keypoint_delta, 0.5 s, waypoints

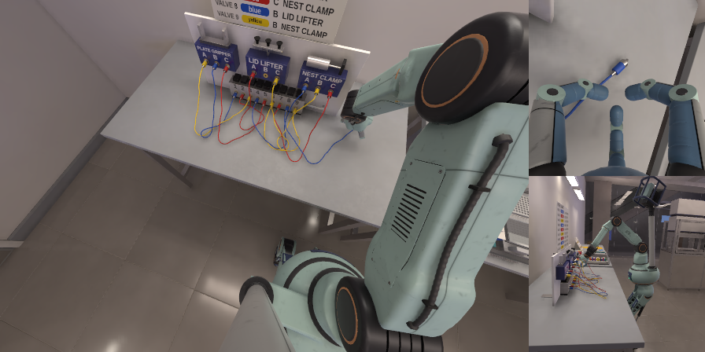R 396 606 475, 49 79 36, 83 -31 -45, 24, tips 0 -20 133, 17 10 133, -18 10 133. Base. Head 18 68. Camera 661, 0 93 37, 100 0 0

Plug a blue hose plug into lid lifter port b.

R531542525496498504491501513t500500500i500500500m500500500 B500500500 E499500
